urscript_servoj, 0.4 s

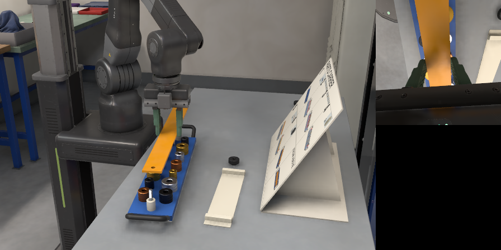R joints 40 22 102 0 55 44, 316 -295 122, 0 1 -100, 100 10 0, 43. Torso joints 416. Base. Camera 629 -1321 584, -23 89 -38, 97 24 -1
servoj([0.6925, 0.3902, 1.7867, 0.0082, 0.9650, 0.7764])
rq_move(154)
set_torso([0.416])
set_base([0.000, 0.000, 0.0000])

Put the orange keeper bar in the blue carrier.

servoj([0.7396, 0.4669, 1.7664, 0.0004, 0.9061, 0.7295])
rq_move(177)
